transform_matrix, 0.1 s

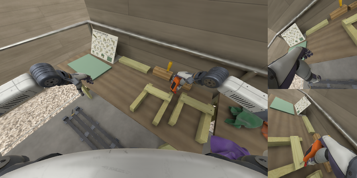R 511 -271 235, 8 17 -98, 96 26 12, 39, tips 9 15 128, 21 69 129, 3 68 125, -10 42 58, -22 41 53. L 470 289 253, 0 0 -100, -97 26 0, 81, tips 15 1 124, 21 -95 125, 4 -95 126, -12 -96 122, -28 -97 106. Base. Head 0 52. Camera 124 1 684, 62 0 -79, 0 -100 0
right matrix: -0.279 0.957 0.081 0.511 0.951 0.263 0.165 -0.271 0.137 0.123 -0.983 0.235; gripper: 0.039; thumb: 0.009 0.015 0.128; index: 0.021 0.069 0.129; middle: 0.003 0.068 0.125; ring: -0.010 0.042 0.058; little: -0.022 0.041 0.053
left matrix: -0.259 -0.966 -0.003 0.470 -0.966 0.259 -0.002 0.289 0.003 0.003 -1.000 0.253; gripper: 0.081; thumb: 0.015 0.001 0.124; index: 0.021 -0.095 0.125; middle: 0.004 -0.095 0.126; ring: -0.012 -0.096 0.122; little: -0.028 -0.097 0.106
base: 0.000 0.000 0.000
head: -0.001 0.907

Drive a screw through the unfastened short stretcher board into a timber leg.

right matrix: -0.255 0.964 0.080 0.511 0.957 0.239 0.166 -0.273 0.141 0.119 -0.983 0.239; gripper: 0.024; thumb: 0.012 0.036 0.127; index: 0.020 0.062 0.128; middle: 0.004 0.053 0.118
left matrix: -0.259 -0.966 -0.004 0.471 -0.966 0.259 -0.001 0.288 0.002 0.004 -1.000 0.253; gripper: 0.082; index: 0.021 -0.095 0.126; middle: 0.004 -0.096 0.126; ring: -0.012 -0.095 0.122; little: -0.028 -0.096 0.106
head: -0.003 0.907
